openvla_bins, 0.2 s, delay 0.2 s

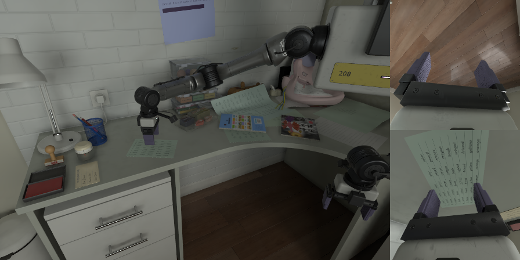R -179 28 883, 0 87 49, -6 49 -87, 72. L 463 239 655, 0 87 49, 92 19 -35, 94. Camera 1263, 0 -87 -49

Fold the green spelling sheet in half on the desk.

128 141 136 128 128 128 195 128 128 128 128 128 128 255
